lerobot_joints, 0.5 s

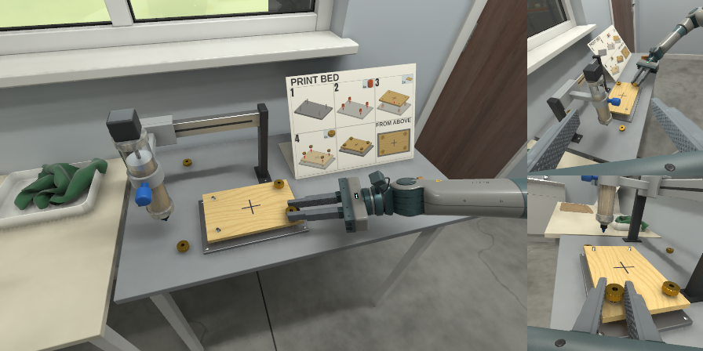R joints 66 73 -99 119 -5 19 -115, 506 -187 65, 32 90 -29, 94 -33 -1, 27. L joints 23 66 29 129 -55 83 -10, 402 310 391, 37 -82 -44, -91 -41 0, 110. Torso joints 604. Base. Head -14 44. Camera 133 -20 573, 70 -17 -70, -24 -97 0
{"right_j1.pos": 66.1, "right_j2.pos": 72.7, "right_j3.pos": -99.4, "right_j4.pos": 118.9, "right_j5.pos": -4.9, "right_j6.pos": 19.1, "right_j7.pos": -114.9, "right_grip.pos": 21, "left_j1.pos": 23.1, "left_j2.pos": 66.1, "left_j3.pos": 29.4, "left_j4.pos": 129.4, "left_j5.pos": -54.6, "left_j6.pos": 82.5, "left_j7.pos": -10.0, "left_grip.pos": 86, "t1.pos": 603.7, "forward.pos": 0.0, "left.pos": 0.0, "turn_left.pos": 0.0, "pan.pos": -13.9, "tilt.pos": 43.9}

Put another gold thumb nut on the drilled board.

{"right_j1.pos": 65.7, "right_j2.pos": 72.6, "right_j3.pos": -99.2, "right_j4.pos": 118.8, "right_j5.pos": -4.8, "right_j6.pos": 19.0, "right_j7.pos": -115.1, "right_grip.pos": 33, "left_j1.pos": 23.1, "left_j2.pos": 66.1, "left_j3.pos": 29.4, "left_j4.pos": 129.4, "left_j5.pos": -54.6, "left_j6.pos": 82.5, "left_j7.pos": -10.0, "left_grip.pos": 86, "t1.pos": 603.7, "forward.pos": 0.0, "left.pos": -0.1, "turn_left.pos": 0.0, "pan.pos": -13.9, "tilt.pos": 43.9}
